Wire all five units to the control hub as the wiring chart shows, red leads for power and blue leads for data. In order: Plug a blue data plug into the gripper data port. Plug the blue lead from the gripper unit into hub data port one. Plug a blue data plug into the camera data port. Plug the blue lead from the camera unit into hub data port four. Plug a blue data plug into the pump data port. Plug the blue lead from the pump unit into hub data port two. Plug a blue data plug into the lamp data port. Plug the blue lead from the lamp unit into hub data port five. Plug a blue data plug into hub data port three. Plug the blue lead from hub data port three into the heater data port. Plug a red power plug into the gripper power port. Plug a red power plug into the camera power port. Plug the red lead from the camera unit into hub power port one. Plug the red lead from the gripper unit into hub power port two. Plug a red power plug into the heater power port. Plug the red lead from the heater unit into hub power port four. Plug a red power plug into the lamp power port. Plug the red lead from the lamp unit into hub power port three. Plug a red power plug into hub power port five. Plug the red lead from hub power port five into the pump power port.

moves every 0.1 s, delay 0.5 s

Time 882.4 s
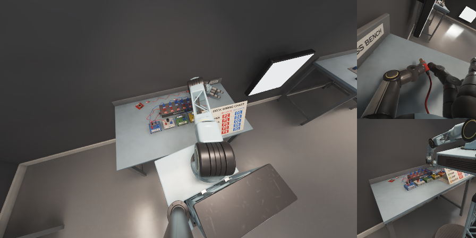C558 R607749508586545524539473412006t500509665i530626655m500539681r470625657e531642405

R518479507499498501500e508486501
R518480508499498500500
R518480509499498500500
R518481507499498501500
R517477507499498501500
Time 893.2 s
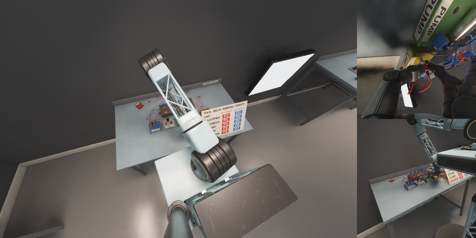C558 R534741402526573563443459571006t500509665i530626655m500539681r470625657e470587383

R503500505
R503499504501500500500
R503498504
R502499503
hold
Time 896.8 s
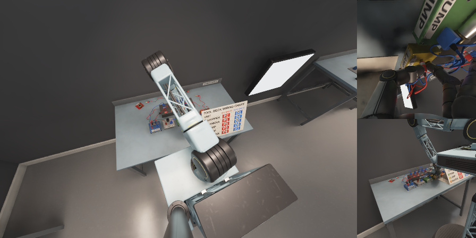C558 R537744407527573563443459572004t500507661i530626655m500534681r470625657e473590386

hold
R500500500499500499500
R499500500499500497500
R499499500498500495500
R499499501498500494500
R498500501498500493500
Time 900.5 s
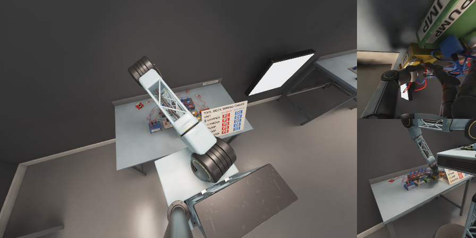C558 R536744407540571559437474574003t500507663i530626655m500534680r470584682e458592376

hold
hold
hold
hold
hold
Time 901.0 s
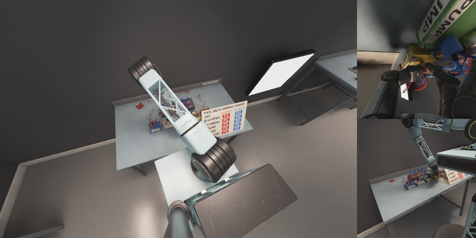C558 R536744407540571559437474574003t500507663i530626655m500534680r470561686e458592376

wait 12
Rr500503498
Rr500492500
Rr500491500
Rr500488500
Rr500492499
Rr500494499
Rr500494499
hold
hold
Rr500491498
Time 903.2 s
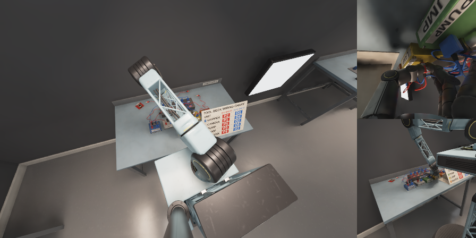C558 R536744407540571559437474574003t500507663i530626655m500534680r470550686e458592376

Rr500483498
Rr500483497
Rr500483496
Rr500483496
Rr500483495
Rm500496500r500484495
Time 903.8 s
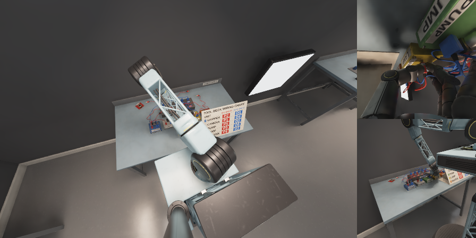C558 R536744407540571559437474574003t500507663i530626655m500534680r470540684e458592376

hold
hold
hold
hold
R500500502
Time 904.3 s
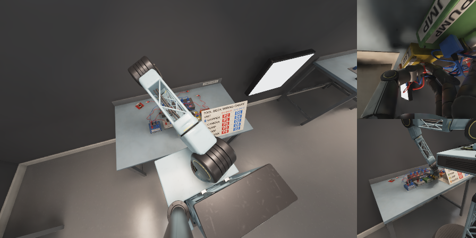C558 R536744407540571558437474574003t500506665i530626655m500533680r470522681e458591376

R499500502500500498500
R499500502499500497500
R498500502499500497500
R498501503499500498500m500495499
R498501503499500498500m500493499
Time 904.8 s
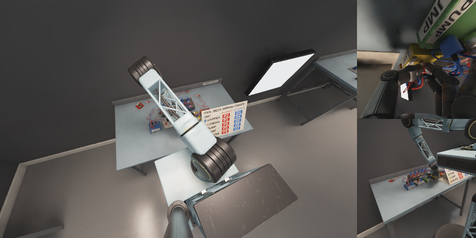C558 R536744407540571558437475574004t500505665i530626655m500532680r470518680e458591376

R498501503499500498500m500492499r500491497
hold
R500502502500500499500
R500503502
hold
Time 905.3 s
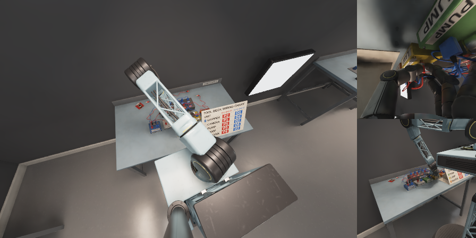C558 R535744407543570557436479574003t500504665i530626655m500531680r470517680e455592374

R500500500
R500500501
hold
hold
hold
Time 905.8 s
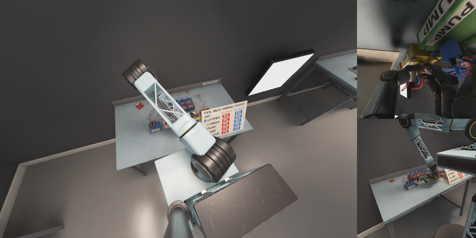C558 R535744407544570556436480574003t500504665i530626655m500530681r470516679e453593372

hold
R500500502
R500501503
hold
R500500500
R500500501
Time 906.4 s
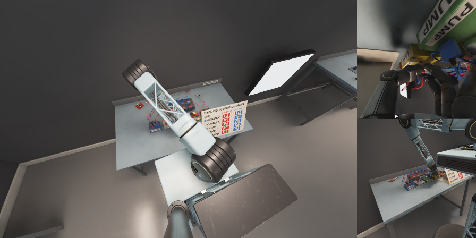C558 R535744407544570556436481574003t500504666i530626655m500530681r470516679e453592372

hold
hold
hold
hold
hold
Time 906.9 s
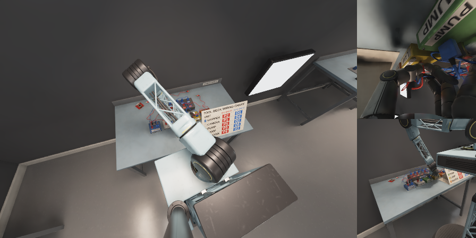C558 R535744407544570556436481574003t500504666i530626655m500529681r470516679e453592372

R501500501
hold
R501501501
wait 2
R500502501
hold
R500500500
hold
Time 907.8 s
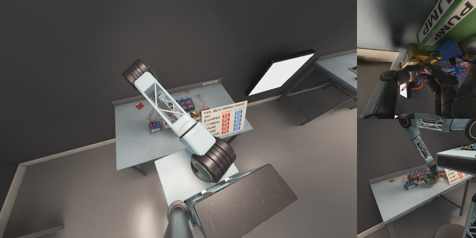C558 R535744407544570556436481574003t500504666i530626655m500529681r470516679e453592372

R501500501
hold
hold
hold
Rt500500499m500504500r500502500
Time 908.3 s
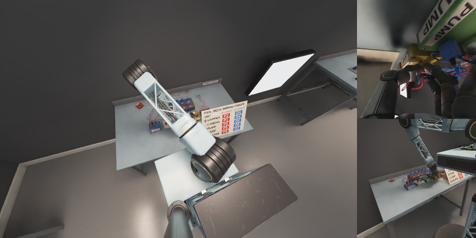C558 R535744407544570556436480574003t500504666i530626655m500530681r470516679e453593372

Rt500499500m500514501r500510500
Rt500500501m500515501r500517504
Rt500500501m500514501r500517503
Rm500509499r500517503
Rm500504500r500517502
Rm500500499r500518501
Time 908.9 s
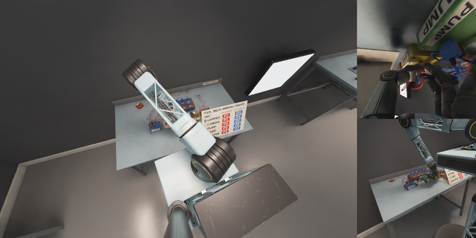C558 R535744407544570556436481574004t500504665i530626655m500531681r470518680e453592372

Rm500499500r500518500
Rr500518499
Rr500518498
Rr500518497
Rr500518497
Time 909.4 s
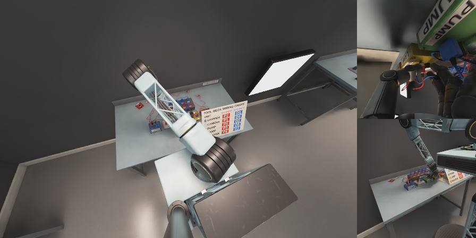C558 R535744407544570557436480574020t500504666i530626655m500547681r470543684e453593372

Rr500518496
R500499499r500517495
R501497498r500517494
R501494498r500517493
R500492498m500501498r500517492
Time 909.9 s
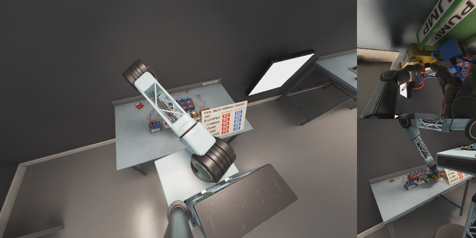C558 R535744407544570557436480574019t500503666i530626655m500546681r470570682e453593372

R500490498m500502498r500516491
R500489499m500502498r500516491
R500488500r500512492
R500488501m500501499r500509494
R500492500m500501499r500507495
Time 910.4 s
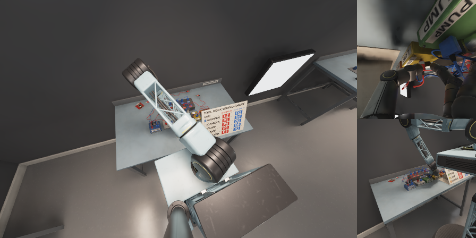C558 R535742406544570557436480574019t500503666i530626655m500546681r470596674e453591372

Rr500505497
Rr500504498
Rr500504498
Rr500505497
Rr500505496
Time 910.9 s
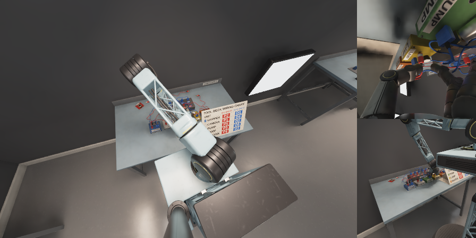C558 R535737406544570557436480574021t500503666i530626655m500548679r470615664e453585370

R500500501499500500500t500476509i500499501m500498500r500501499
R501499503496499501500t500474510m500495500
R502497505494497501500m500491500
R502496507493497502500i500499501m500489500
R501496506492497502500m500488500
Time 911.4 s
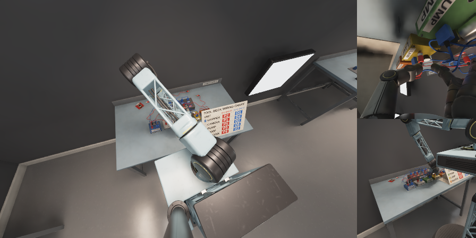C558 R535736406544570556436480574022t500503666i530626655m500548678r470624658e453584369

R501497506491497502500m500488500
R502497506492496502500m500488500
R502498506492496503500m500488500
R501498506492497503500t500504499m500496499
R499498506492497502500t500514496i500495504m500485495r500499501
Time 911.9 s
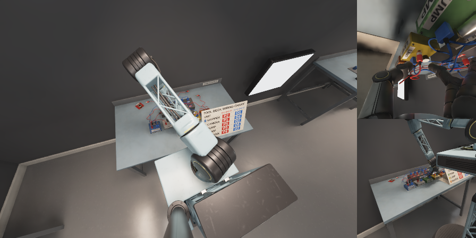C558 R536735408541575551434486573037t500479676i530625657m500539678r470623659e458579371

R497497505492496502500t500499500i500501500m500497500r500502498
R497498504492496502500t500501500i500501500m500498500
R500499502492497502500t500492502m500502503
Rt500495501r500503497
R500499500498500501500
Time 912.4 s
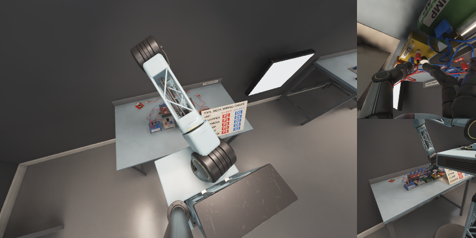C558 R536734411535584542429494570023t500479676i530625657m500525678r470623659e469570375

hold
R500500501i500501499m500499500r500504496
Rm500498499
hold
Ri500502498
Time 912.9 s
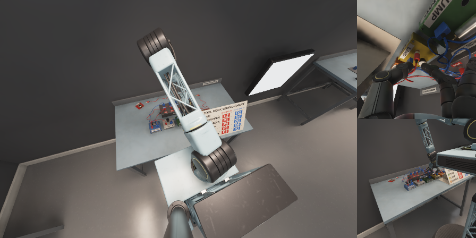C558 R535734412531589534425500567020t500479676i530624658m500522679r470622660e477564376

Rr500503497
hold
R500502499
R500504499i500503497r500505496
R500506500
R500505500r500503497
R500504500
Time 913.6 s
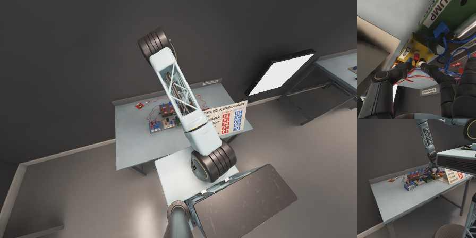C558 R535734412530589533426500567020t500477676i530623659m500520678r470622660e478563376

R500503500
hold
hold
hold
Rt500503500i500502498m500496500
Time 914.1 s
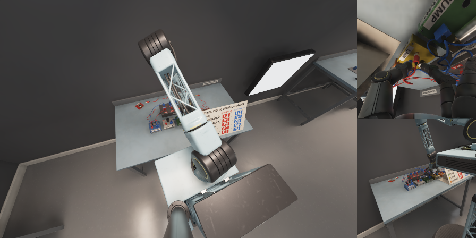C558 R535736412530589533426500567020t500477676i530623659m500520678r470625657e477565377

Rt500505500m500495500
Rm500495500
R500500499t500505500m500495500
Rt500505500m500494500
Rt500505500m500494500
Rt500505500m500494500
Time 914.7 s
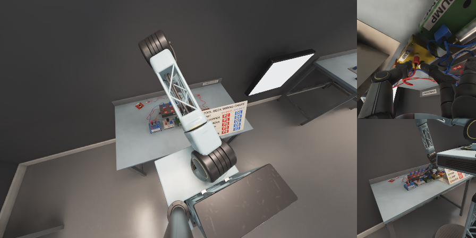C558 R535737412530589533426500567017t500478676i530622659m500519678r470625657e477566378

Rt500503499m500495498
Rt500506498i500501499m500489496r500496504
Ri500499501r500493506
Rt500507498i500498502m500489496r500493506
Rt500507497i500497502m500488495r500495504
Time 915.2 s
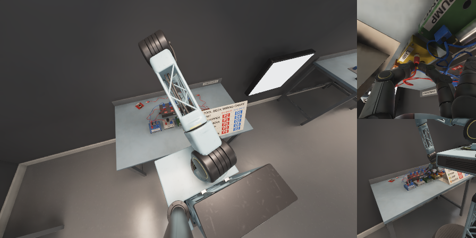C558 R535737412530589533426500567006t500484676i530621660m500513679r470625657e477566378

Rt500508497i500497503m500487495r500494504
Ri500497503m500486494r500493505
Rt500509496i500493505m500484493r500492505
R500501500t500510496i500494504m500483493r500492505
R500502500i500497502m500482492r500492505
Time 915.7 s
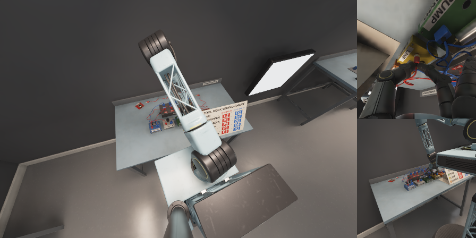C558 R535737412530589534426500567003t500486676i530619662m500512679r470619662e477566378

R499503500t500511495i500502499m500481491r500492505
Rt500512495i500504498m500480491r500492504
R500503499i500502499m500479491r500493504
R500504499i500499500m500479490r500494503
R500504499
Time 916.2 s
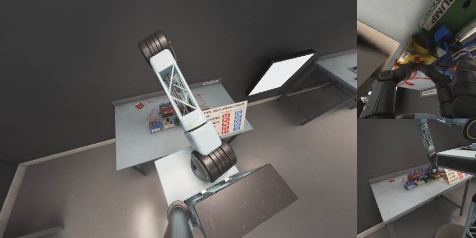C558 R535737412530589534426500567002t500487676i530608670m500512679r470608669e477566378

R500505500i500498501r500496502
Rt500512495i500494503
R500505500i500493504
R500505500
R501505499i500494503
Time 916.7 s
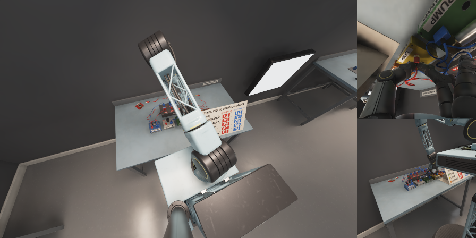C558 R534738412530589534426500567001t500487676i530609670m500511678r470599674e477567378

R501505499
hold
R500505500i500496502
R500506500
hold
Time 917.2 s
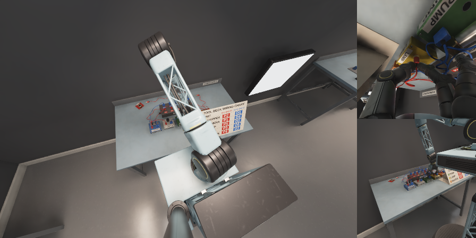C558 R534739412530589534426500567001t500487676i530602673m500511678r470595676e476568378

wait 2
R501504500t500510496i500502499m500482492r500502499
Rt500501498i500513493m500494496r500514492
R501502500t500491500i500517490m500507499r500524485
R500501500t500487500i500523485m500512500r500522486
R500498500t500487501i500519486m500513501r500515489
R500494500t500492501r500510492
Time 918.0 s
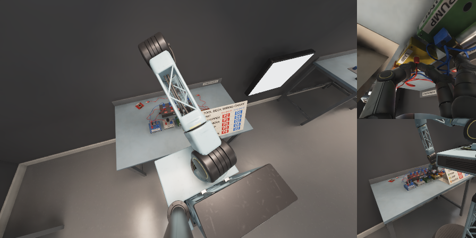C558 R534739412530589534426500567001t500487676i530596676m500511678r470595676e476568379

R500487501t500497500m500503500
R500481502
R499473505499500501500m500499500
R500467510498501501500
R504468522495504503500
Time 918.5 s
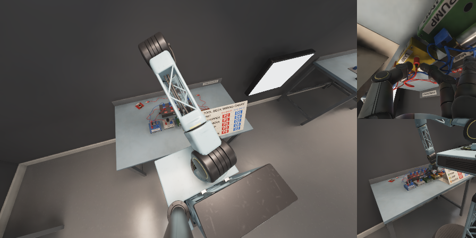C558 R534739412530589533426500567016t500479675i530616664m500519677r470617663e476568378

R506472534492506505500
R508476542489507507500
R509479542489507507500
R506486527493505505500
hold
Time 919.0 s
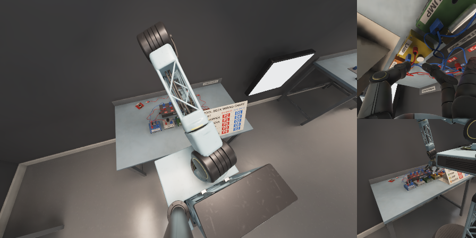C558 R534727414530590532426500567027t500474676i530623658m500524678r470625657e479556373

hold
hold
hold
hold
hold
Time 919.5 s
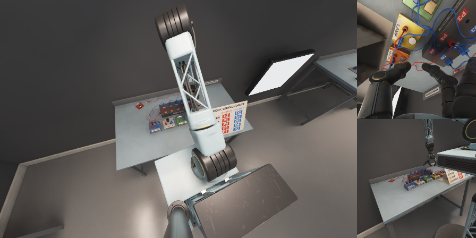C558 R537715431523596515433505574026t500474676i530624658m500524678r470625657e497546374

R500501500
hold
hold
hold
R504491519495503503500
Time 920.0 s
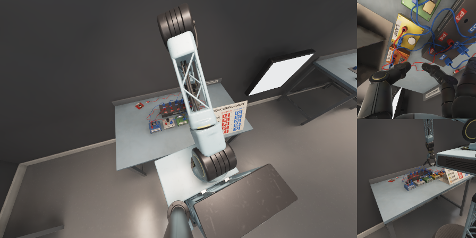C558 R537715432523596515433504574026t500474676i530624658m500524678r470625657e498546374

R508482538491506506500e526503512
R511478547489507507500
R509479545488507508500
R508479543489508508500
R510483540491508509500
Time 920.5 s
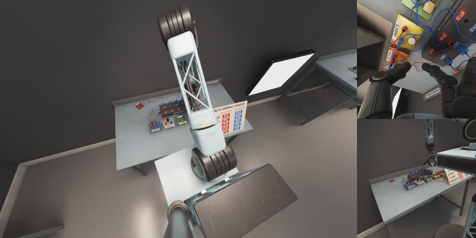C558 R537715432522597514434505575026t500474676i530624658m500524678r470625657e499546374

R510494531495508511500
R508505521499508513500
R509511514501508515500
R509514512502508515500
R509515511503509515500
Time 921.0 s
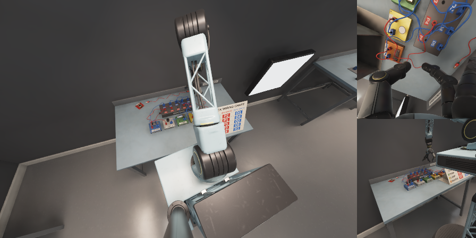C558 R542705455510599492443512581026t500474676i530624658m500524678r470625657e513551382

R508516511503509516500
R508515510503509516500
R509515511503509515500
R508516510503509515500
R507517510503509515500
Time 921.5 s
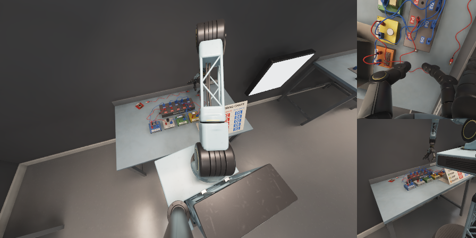C558 R546708465485598490454502589026t500474676i530624658m500524678r470625657e532559390

R508517511503509515500
R508516511503509515500
R507516510503509516500
R507516510503509516500
R508516510503509515500
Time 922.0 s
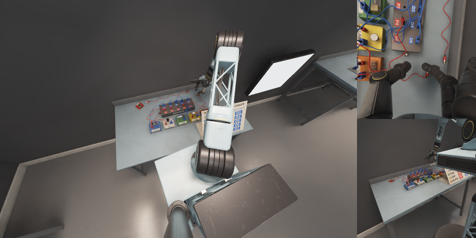C558 R549716471459591499470488594026t500474676i530624658m500524678r470625657e555569393

R508516510503509515500
R507517510503509515500
R506518510503509515500
R506523510502509514500e524543496
R506528509501508513500
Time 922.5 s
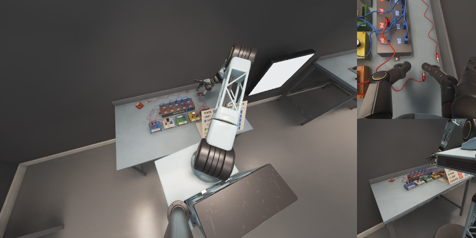C558 R552723476438578509487479597026t500474676i530624658m500524678r470625657e576584393

R504535508500506510500
R504539506500505508500
R502534504500504506500
R501526502499503505500
R501514501
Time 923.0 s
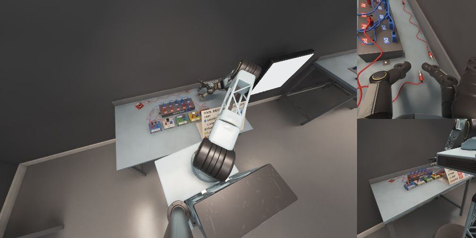C558 R556733483422558524510474596026t500474676i530624658m500524678r470625657e592604392

R500506500
hold
hold
hold
hold
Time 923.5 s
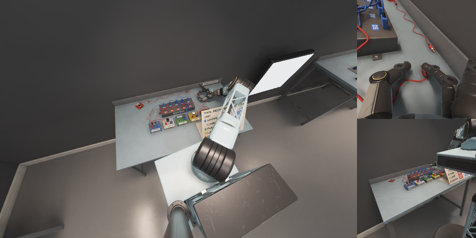C558 R558748486417548528519477596026t500474676i530624658m500524678r470625657e596629391

hold
R499499500
hold
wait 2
Rt500519496i500503497m500512501r500502499
Rt500525491m500513502
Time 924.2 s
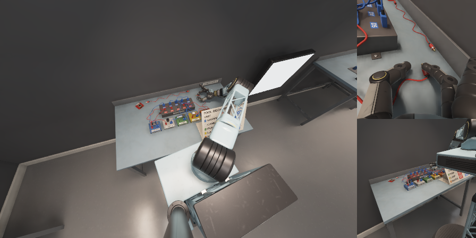C558 R558749486417548528520477595026t500474676i530624658m500524678r470625657e596631390

Rt500525490i500503497m500513501
Rt500523489i500503497m500513500
Rt500517492m500512500r500501499
Rt500511494m500512499
Rm500512499
Rm500509499
hold
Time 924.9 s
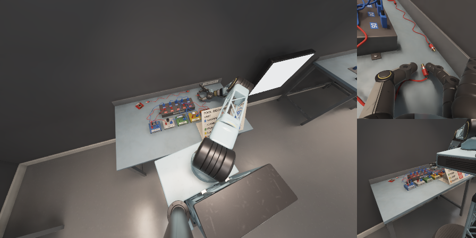C558 R558749486417548528520477595020t500490671i530624658m500533679r470626656e596631390

hold
Ri500503497
hold
R500500500
R500502500501500500500
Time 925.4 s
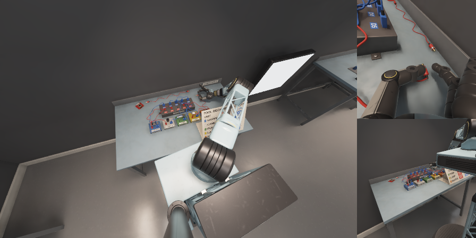C558 R558749486417548528520477595018t500510661i530624657m500551679r470625656e596631390

R499504501502501500500
R498506501502502501500
R498507502502503501500
R498509502503503500500
R498510503503503500500
R499510502
R500509502501502500500
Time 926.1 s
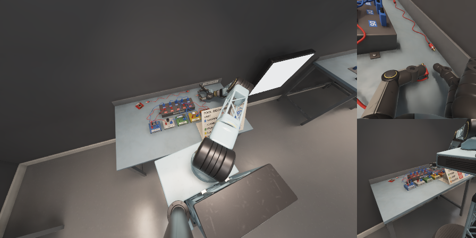C558 R558750486417548529520476595021t500510661i530625657m500554678r470625656e596632390

R499506502501501500500
R500504501
hold
R500502500
hold
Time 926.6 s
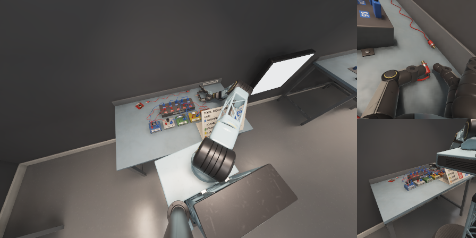C558 R557755487418545535524473593021t500510661i530625657m500554678r470625656e597636389

hold
R499502501
R499503501
R500504501
hold
